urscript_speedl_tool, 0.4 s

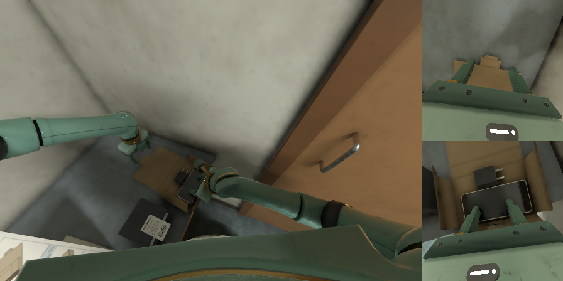R -59 606 222, -52 81 27, 47 0 88, 59. L -308 584 354, -9 99 4, 47 1 88, 76. Base. Head -5 54. Camera 1433, 0 81 59, 100 0 0

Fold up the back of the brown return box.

speedl(in_tool([0.000, 0.000, 0.000, 0.00, 0.00, 0.00]), a=5) # right
rq_move(118) # right
speedl(in_tool([-0.002, 0.001, 0.067, 0.00, -0.06, 0.00]), a=5) # left
rq_move(80) # left
set_base([0.000, 0.000, 0.000])
set_head([0.00, 0.00])
